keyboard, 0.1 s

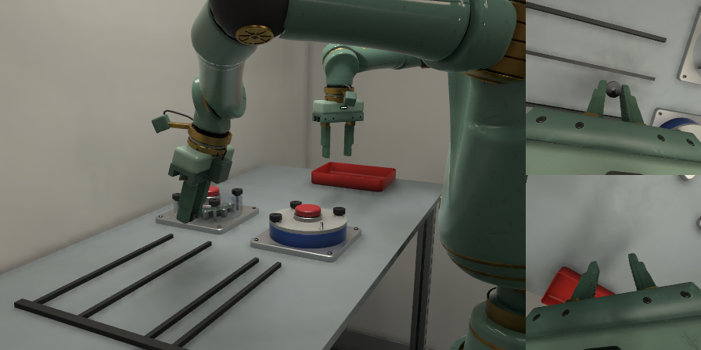R 174 248 1257, 0 100 0, -92 0 -38, 47. L -123 276 873, -27 95 14, 47 0 88, 22. Base. Camera 1195, 0 24 97, 100 0 0

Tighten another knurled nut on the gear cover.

R> w1 z3 L> d11 f1 w3 e1 x22
